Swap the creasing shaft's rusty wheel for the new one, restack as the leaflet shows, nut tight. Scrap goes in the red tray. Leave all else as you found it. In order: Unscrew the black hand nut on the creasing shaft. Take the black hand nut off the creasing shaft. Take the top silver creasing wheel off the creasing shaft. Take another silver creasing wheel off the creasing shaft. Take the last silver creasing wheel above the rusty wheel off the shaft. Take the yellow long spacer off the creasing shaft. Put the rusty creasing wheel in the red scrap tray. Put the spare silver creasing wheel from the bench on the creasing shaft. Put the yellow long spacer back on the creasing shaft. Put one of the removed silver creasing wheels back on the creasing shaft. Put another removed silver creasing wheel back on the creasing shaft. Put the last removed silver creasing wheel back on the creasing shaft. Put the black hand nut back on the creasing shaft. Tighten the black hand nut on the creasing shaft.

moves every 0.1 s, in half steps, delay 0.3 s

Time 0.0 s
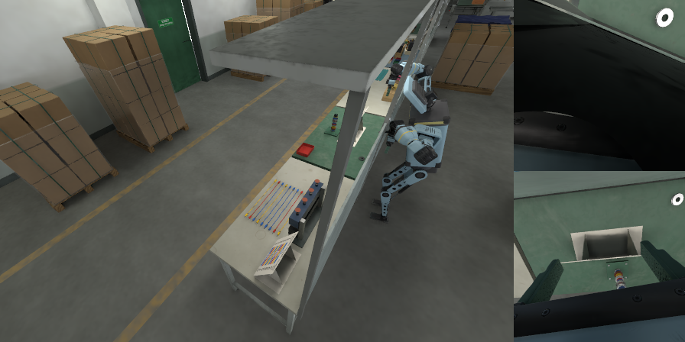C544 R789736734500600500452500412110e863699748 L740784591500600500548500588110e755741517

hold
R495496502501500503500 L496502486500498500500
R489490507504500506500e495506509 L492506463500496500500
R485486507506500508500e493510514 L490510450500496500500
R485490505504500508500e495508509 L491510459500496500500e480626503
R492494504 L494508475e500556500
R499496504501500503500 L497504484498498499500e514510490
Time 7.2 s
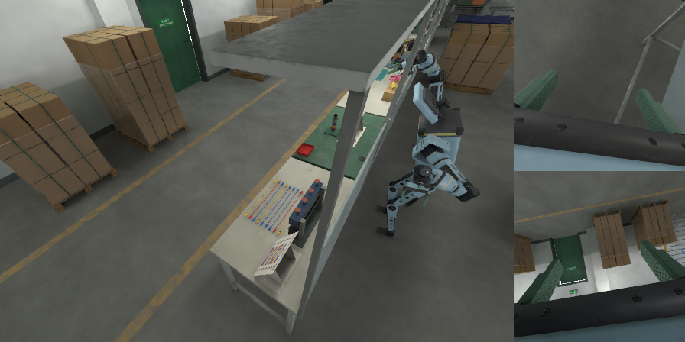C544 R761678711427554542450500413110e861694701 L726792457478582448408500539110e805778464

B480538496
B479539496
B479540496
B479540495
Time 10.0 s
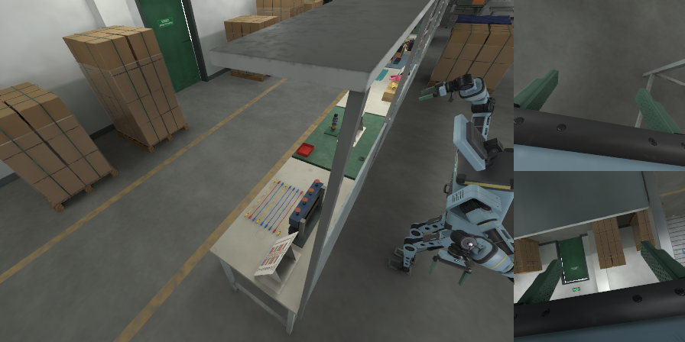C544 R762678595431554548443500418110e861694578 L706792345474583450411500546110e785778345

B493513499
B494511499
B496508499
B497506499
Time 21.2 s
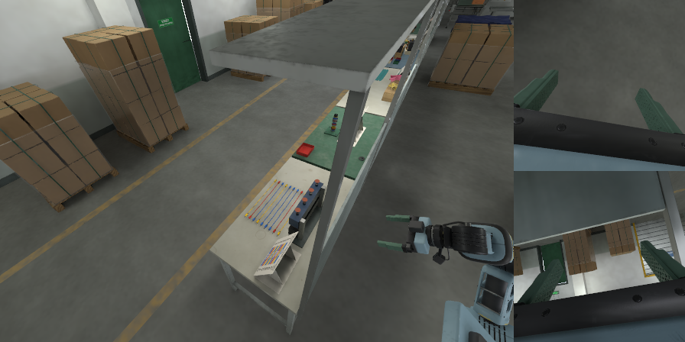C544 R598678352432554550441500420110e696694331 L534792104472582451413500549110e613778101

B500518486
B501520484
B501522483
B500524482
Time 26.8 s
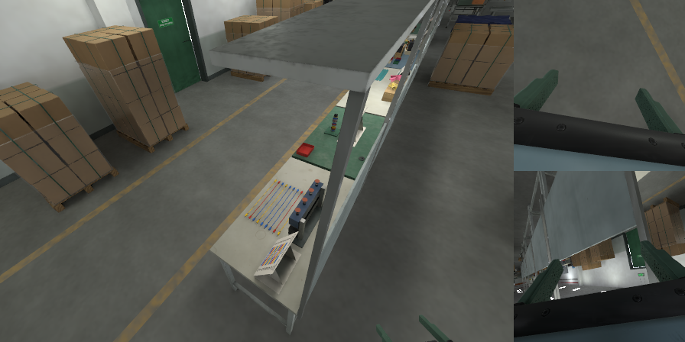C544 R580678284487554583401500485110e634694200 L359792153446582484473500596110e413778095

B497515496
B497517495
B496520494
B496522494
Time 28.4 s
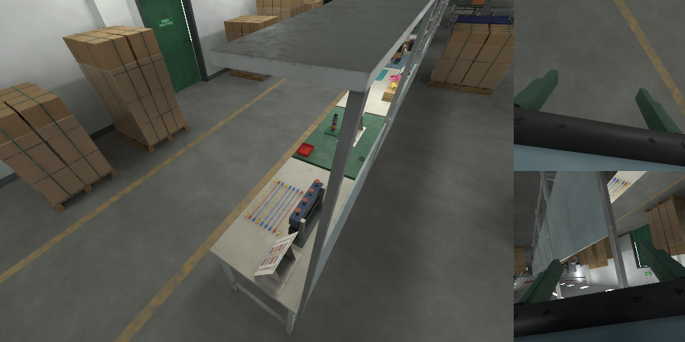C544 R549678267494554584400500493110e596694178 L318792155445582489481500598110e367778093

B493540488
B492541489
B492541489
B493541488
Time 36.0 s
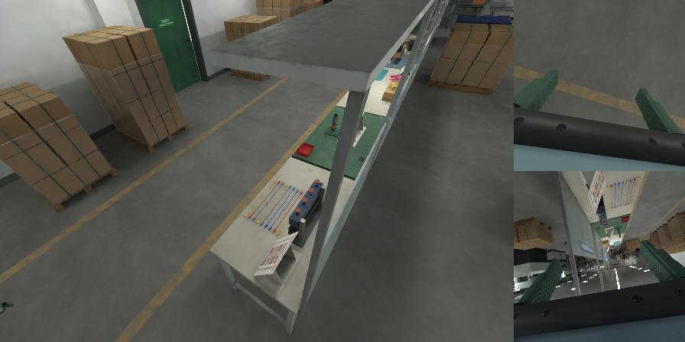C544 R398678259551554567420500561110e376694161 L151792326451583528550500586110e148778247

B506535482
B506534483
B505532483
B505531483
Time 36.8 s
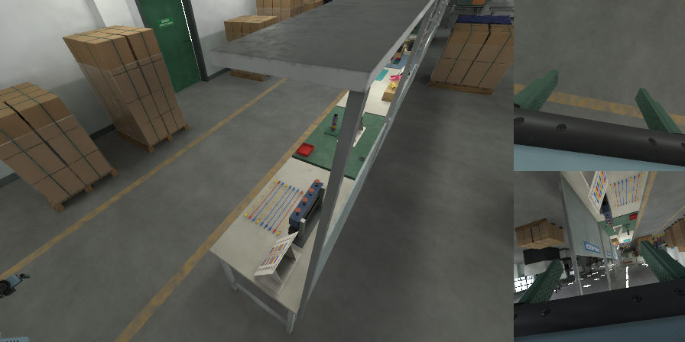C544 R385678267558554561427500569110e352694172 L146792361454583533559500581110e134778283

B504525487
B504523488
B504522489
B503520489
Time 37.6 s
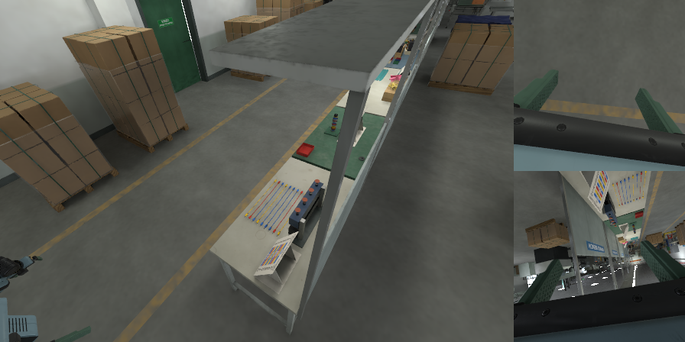C544 R375678275562554557433500574110e336694182 L144792385457583537565500576110e127778308

B502512494
B502510495
B501508495
B501507496
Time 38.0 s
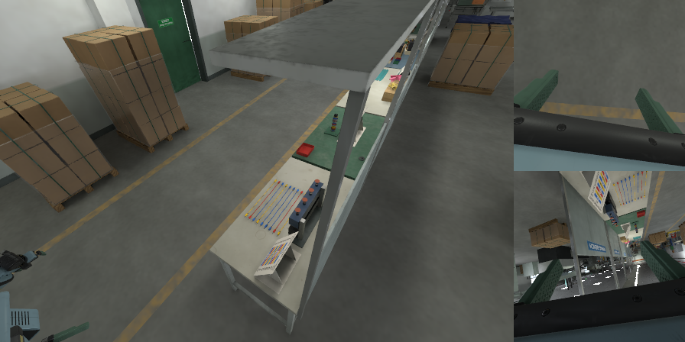C544 R373678277563554555434500575110e331694185 L144792392458583538567500575110e125778316

B501505497
B500503499
hold
B500501499
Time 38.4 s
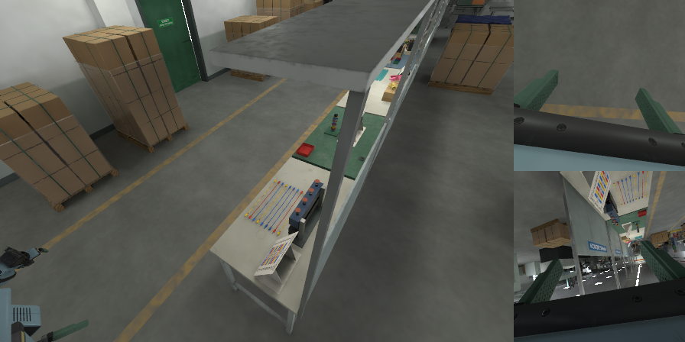C544 R372678278564554554435500576110e329694187 L144792396458583538567500574110e124778320

B500503498
B500505496
B500507495
B500509493
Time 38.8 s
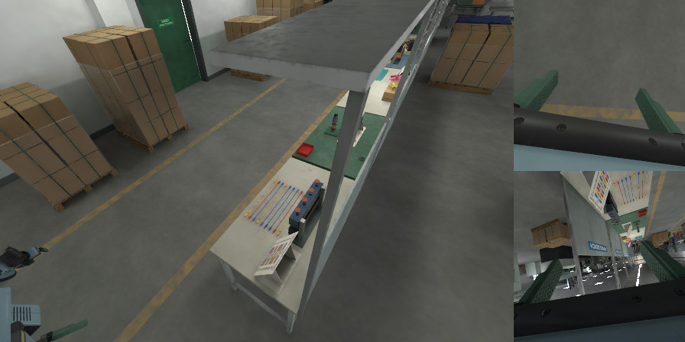C544 R371678278564554554435500576110e328694187 L144792397458582538568500574110e124778320

B500511492
B501513491
B501515489
B500517487
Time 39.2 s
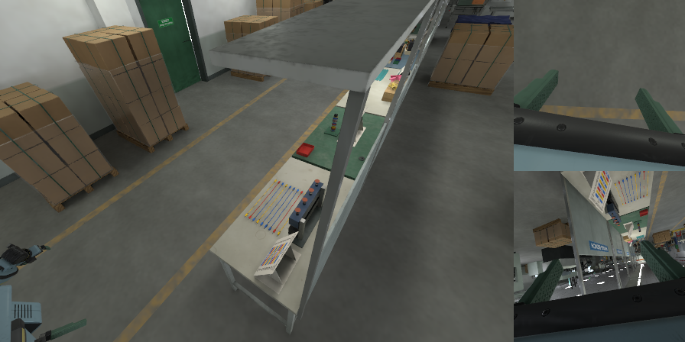C544 R370678278565554553437500577110e326694188 L145792401459582539569500572110e123778324

B500519486
B500521485
B501522483
B501524482
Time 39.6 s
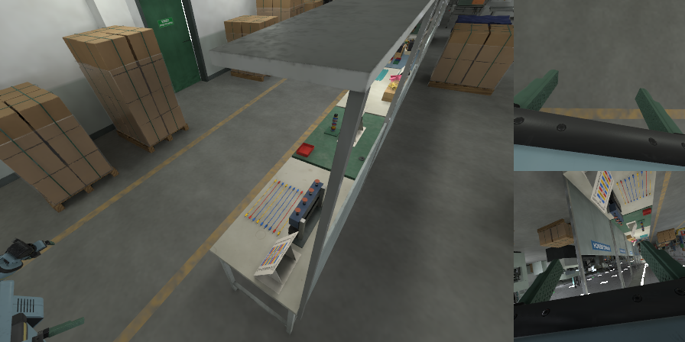C544 R366678279567554551440500580110e318695191 L146792410460582540572500570110e121778335

B501526481
B501527480
B501529478
B501530477
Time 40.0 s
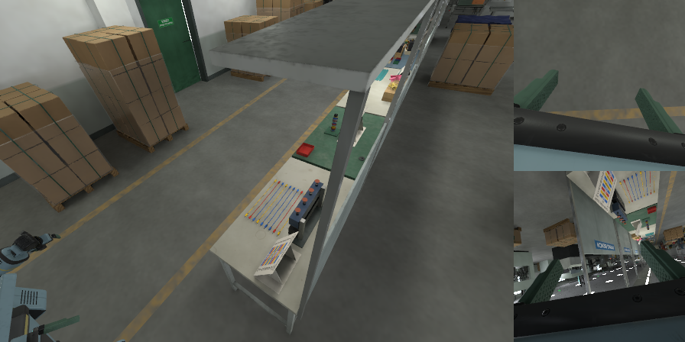C544 R361678280570554547444500583110e309695194 L149792423463582542575500566110e120778349

B501532476
B501533476
B501534475
B501535474
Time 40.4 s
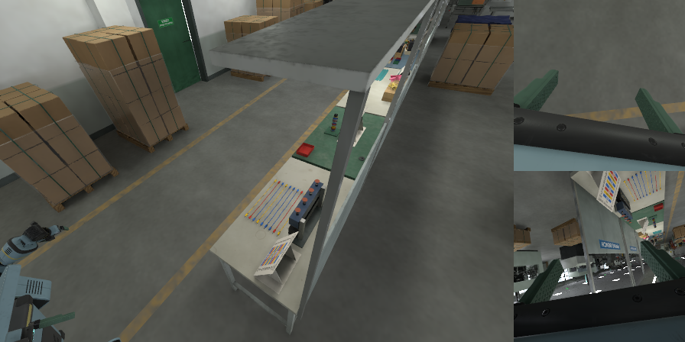C544 R355678282573554542450500586110e297694200 L153792439466582545580500561110e119778368

B501536472
B501537472
B501538472
B501539471
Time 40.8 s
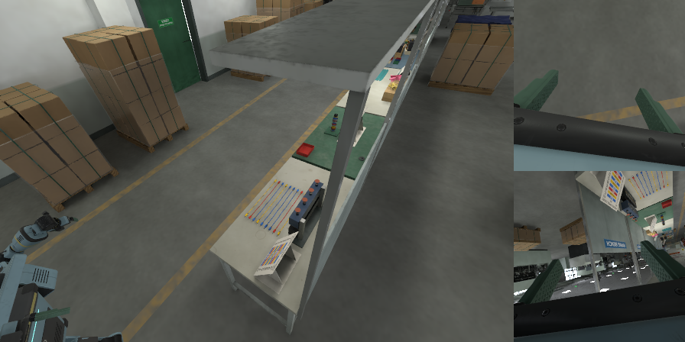C544 R348678285576554536457500590110e284694207 L159792457469582547584500554110e119778388

B501540470
B502540470
B502541470
B502541470
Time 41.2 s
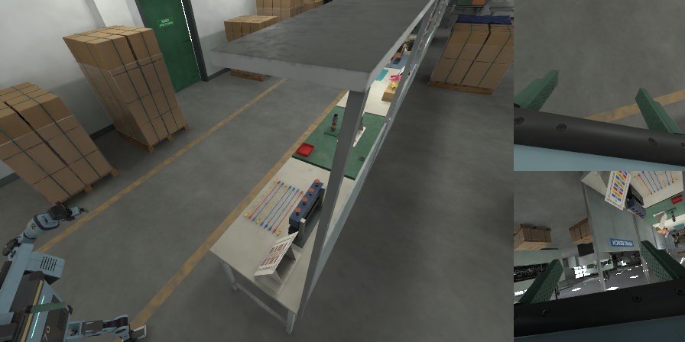C544 R341678288579554530465500594110e270695217 L167792477474582550589500547110e122778412

B501541469
B501541469
B501541469
B502541469
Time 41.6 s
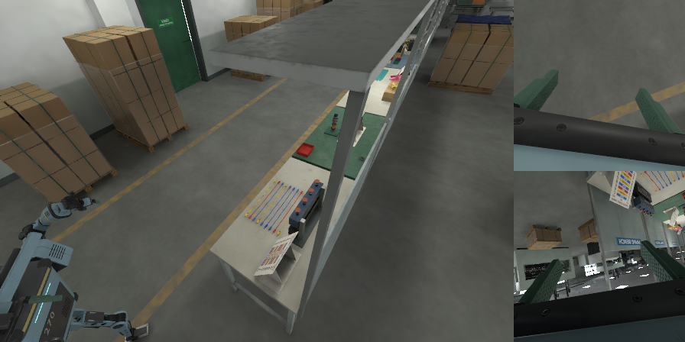C544 R333678293581554522473500596110e256695228 L178792496478583552592500538110e127778436

B502541469
B502541470
B501540470
B501540471
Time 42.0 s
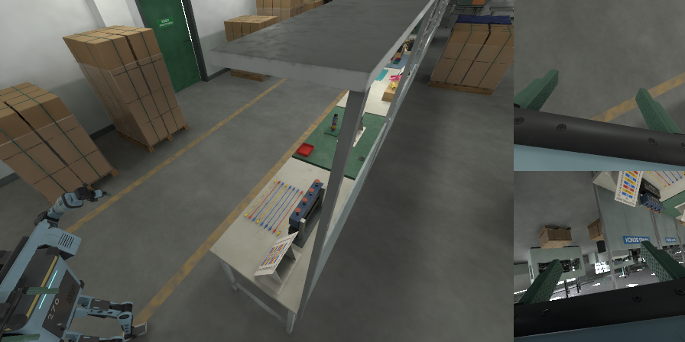C544 R326678298583554515483500598110e244694241 L190792515483583554596500529110e134778459

B501539471
B501538471
B501537472
B502537473
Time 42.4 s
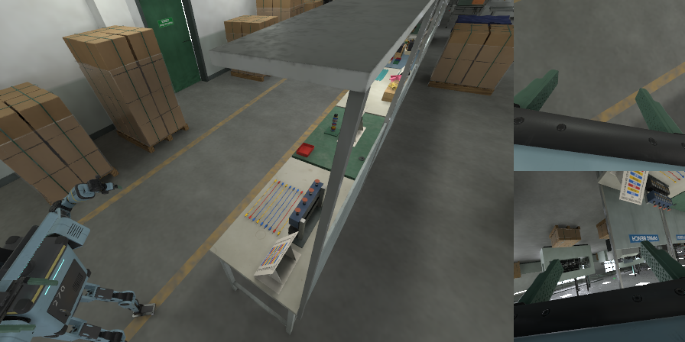C544 R320678304584554507491500600110e232695254 L203792532488583555598500521110e142778481

B502536473
B501535474
B501533475
B501532476
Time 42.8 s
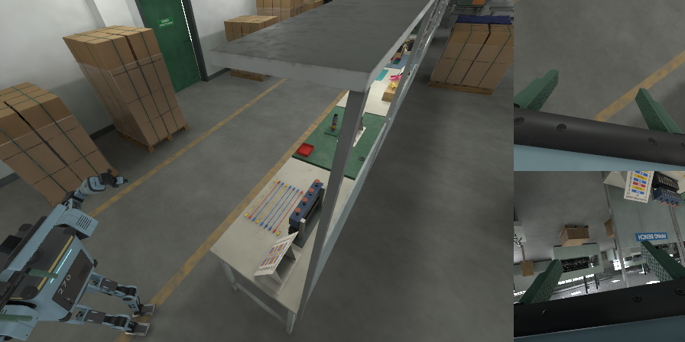C544 R315678309584554500500500600110e223694267 L218792546493583556599500513110e153778501

B501531477
B500529478
B500528479
B501526480
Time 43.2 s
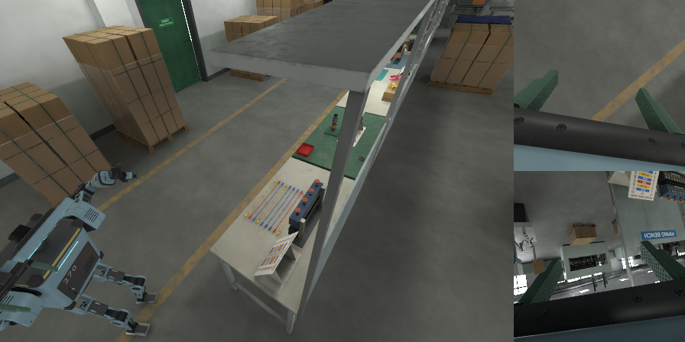C544 R310678314584554494507500600110e216694279 L231792558497582556600500505110e163778518

B501525482
B501523483
B500521484
B500519486
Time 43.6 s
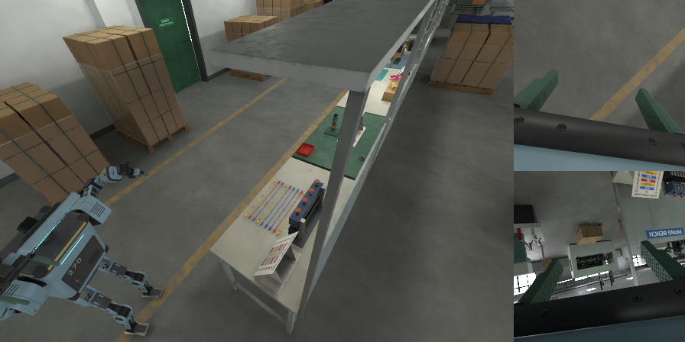C544 R307678319583554489513500599110e211694289 L242792567500583556600500499110e172778531

B500517487
B501516488
B501514490
B500512492
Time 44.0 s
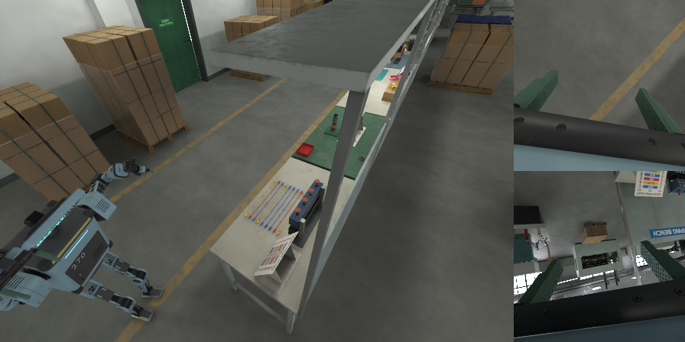C544 R305678323583554485517500598110e207694297 L251792573503583556600500495110e179778540

B500509493
B500507494
B500505496
B500504497
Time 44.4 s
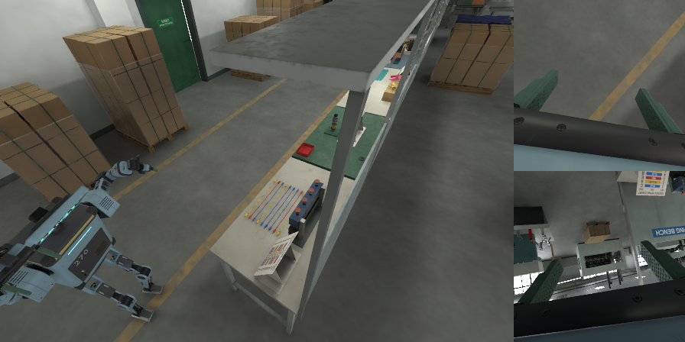C544 R304678325582554483520500598110e206694302 L257793577504583556600500492110e184778545

hold
hold
hold
hold
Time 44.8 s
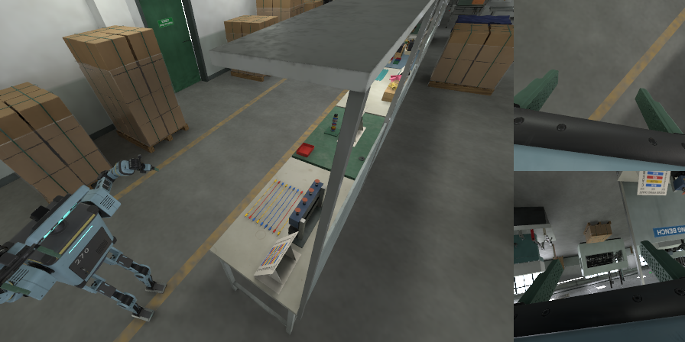C544 R303678326582554482521500598110e205694304 L259792578505583556600500491110e185778547

hold
hold
R500500500
R501502492498500499500
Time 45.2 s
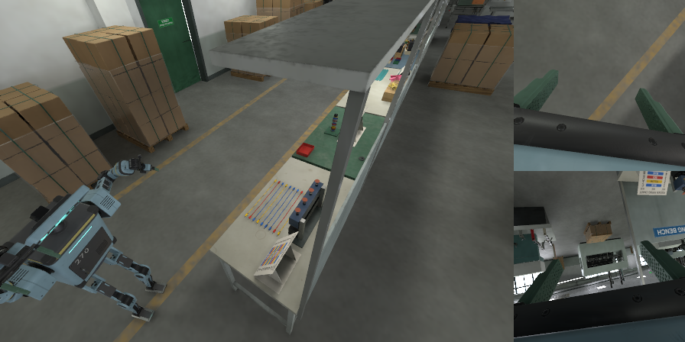C544 R303678325582554482521500598110e205694303 L258792578505582556600500491110e185778547

R501506473492500499500
R503514448483500500500
R502522422474502501500e481516474
R502534399467500503500e474522465
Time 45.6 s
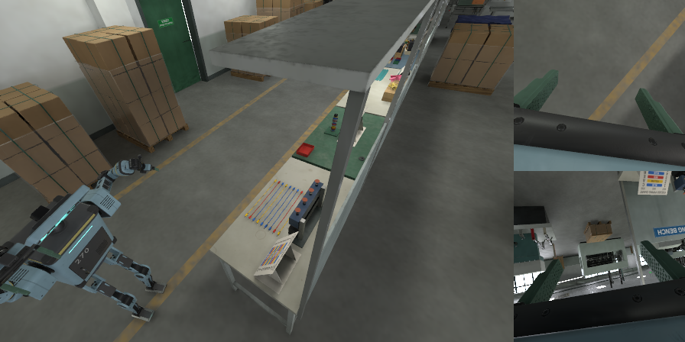C544 R303679323582553481521503598110e205695302 L258792578505583556600500491110e185778547

R499546383459498507500e468532457
R497564370452496511500e467542450
R494580362445494517500e464550445
R490596365443490522500e462558444
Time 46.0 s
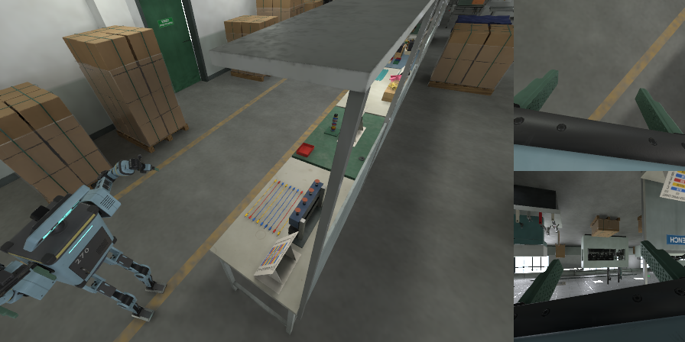C544 R304686303581550469520526594110e199700295 L258792578505583556600500491110e185778547

R488612377442486526500e462566444
R491632393442480533500e466574446
R492638414443474535500e467578450
R494648439445468536500e471582456
